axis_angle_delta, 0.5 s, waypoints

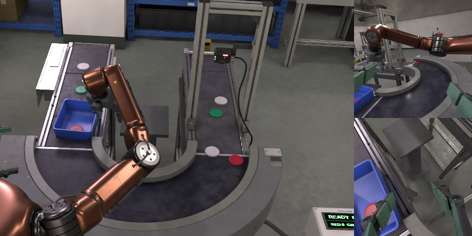R 787 -309 970, 41 -15 -90, -32 -95 1, 80. L 409 -47 1121, 35 -93 -7, -88 -31 -36, 138. Camera -759 -461 2205, 78 -6 -62, -2 -100 7

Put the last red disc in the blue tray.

right position: -4.1 -19.9 -1.0; rotation: -0.07 -0.10 -0.99 20.7
left position: 0.0 0.0 0.0
